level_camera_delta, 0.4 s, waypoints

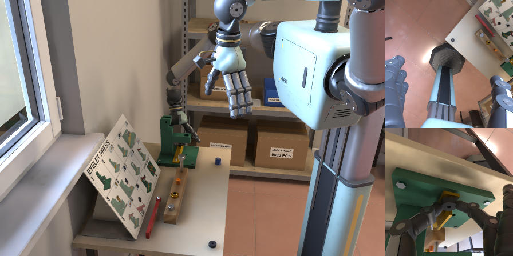R -43 901 1565, 14 91 -40, 95 -1 30, 18, tips 0 -19 144, 23 86 142, 0 17 146, -23 84 143. L 88 401 921, -1 100 0, -50 0 86, 126, tips 0 76 145, 23 -74 147, 0 -74 147, -23 -74 147. Base. Camera 944, 1 47 88, 100 -1 0

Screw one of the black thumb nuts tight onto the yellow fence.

R502500500500529500485t500525488i500499500m500462478r500496502 L501500500 B500500500
